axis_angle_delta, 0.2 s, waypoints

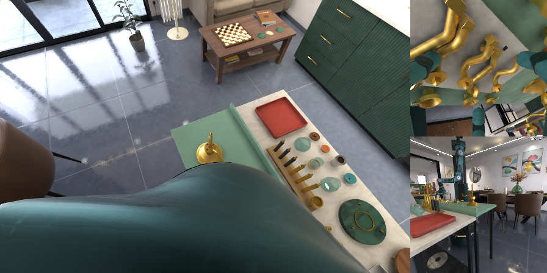R 97 -308 840, -45 -26 -85, -52 -70 49, 104, tips 0 -60 153, 52 30 153, -52 30 152. Base. Camera 91 18 1701, 44 13 -89, 28 -96 0

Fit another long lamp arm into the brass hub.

position: 0.4 0.1 -0.1; gripper: 10.5; thumb: 0.0 -0.2 0.0; index: 0.0 0.0 0.0; middle: 0.0 0.0 0.0
base: 0.0 0.0 0.0
